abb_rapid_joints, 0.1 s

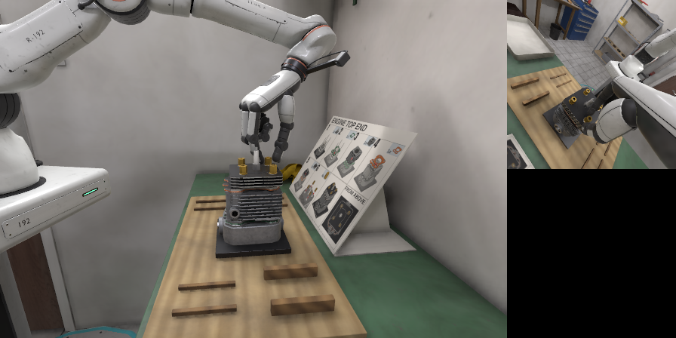R joints -24 49 56 -133 -142 42, 609 186 1004, 0 0 -100, -79 -61 0, 9, tips 21 45 177, 22 88 178, 9 62 105, -14 57 92, -30 56 83. Torso joints 548. Base. Camera 686 -410 1144, -18 94 -28, 98 18 -1
MoveAbsJ [-23.9,49.3,56.4,-133.3,-142.3,41.7], vmax, fine, tool0;
g_MoveTo 8.7;
Set_thumb [21.5,45.2,176.8];
Set_index [21.7,88.4,178.0];
Set_middle [9.3,62.1,104.7];
Set_ring [-13.8,57.2,92.4];
Set_little [-30.1,55.6,83.4];
Set_torso [548.5];
Set_base [0.0,0.0,0.0];

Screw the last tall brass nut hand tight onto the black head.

MoveAbsJ [-24.0,49.3,56.4,-133.3,-142.4,41.8], vmax, fine, tool0;
g_MoveTo 4.6;
Set_thumb [21.5,49.7,176.8];
Set_index [22.2,85.4,177.9];
Set_middle [9.0,61.9,104.2];
Set_ring [-13.8,57.3,93.5];
Set_little [-29.8,55.8,84.4];
